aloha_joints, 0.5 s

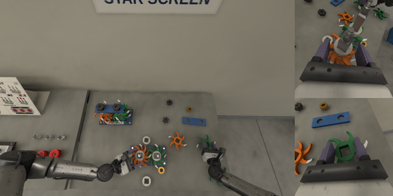R joints -11 53 -59 91 -73 -50 -46, 278 -388 60, 89 -7 -46, -8 -100 0, 51. L joints 30 46 -111 116 -63 -30 -87, 203 59 159, 37 -81 -45, -91 -42 0, 67. Torso joints 593. Base. Head 0 66. Camera 220 0 919, 41 0 -91, 0 -100 0
[0.528, 0.794, -1.944, 2.024, -1.091, -0.524, -1.514, 0.71, -0.200, 0.933, -1.029, 1.582, -1.275, -0.871, -0.795, 0.54, 0.593, 0.000, 0.000, 0.000, 0.002, 1.152]

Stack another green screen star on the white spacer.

[0.427, 0.949, -1.900, 2.067, -1.260, -0.643, -1.347, 0.71, -0.278, 0.942, -1.006, 1.971, -1.082, -1.075, -1.170, 0.46, 0.593, 0.000, 0.000, 0.000, 0.003, 1.152]
